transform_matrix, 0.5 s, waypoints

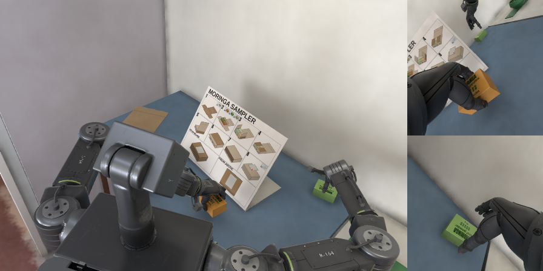R 640 -446 884, 19 0 -98, 94 -30 18, 81, tips 13 -9 104, 17 87 105, 3 87 105, -10 88 103, -23 84 88. L 413 -73 876, 10 -9 -99, -76 63 -14, 52, tips 13 -8 105, 17 -73 106, 3 -73 105, -10 -74 102, -23 -76 91. Base. Camera -271 -209 1709, 76 20 -62, 29 -96 4
right matrix: 0.291 0.938 0.191 0.640 0.955 -0.296 -0.004 -0.446 0.053 0.183 -0.982 0.884; gripper: 0.081; thumb: 0.013 -0.009 0.104; index: 0.017 0.087 0.105; middle: 0.003 0.087 0.105; ring: -0.010 0.088 0.103; little: -0.023 0.084 0.088
left matrix: -0.641 -0.760 0.104 0.413 -0.767 0.634 -0.092 -0.073 0.004 -0.139 -0.990 0.876; gripper: 0.052; thumb: 0.013 -0.008 0.105; index: 0.017 -0.073 0.106; middle: 0.003 -0.073 0.105; ring: -0.010 -0.074 0.102; little: -0.023 -0.076 0.091
base: 0.000 0.000 0.000

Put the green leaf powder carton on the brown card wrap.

right matrix: 0.283 0.940 0.192 0.653 0.958 -0.286 -0.009 -0.447 0.046 0.187 -0.981 0.843; gripper: 0.077; thumb: 0.013 -0.004 0.104; index: 0.017 0.085 0.105; middle: 0.003 0.085 0.105; ring: -0.010 0.085 0.103; little: -0.024 0.084 0.088
left matrix: -0.641 -0.760 0.105 0.413 -0.768 0.634 -0.093 -0.073 0.004 -0.140 -0.990 0.876; gripper: 0.037; thumb: 0.013 -0.037 0.099; index: 0.017 -0.059 0.105; middle: 0.003 -0.066 0.104; ring: -0.010 -0.071 0.102; little: -0.023 -0.075 0.092
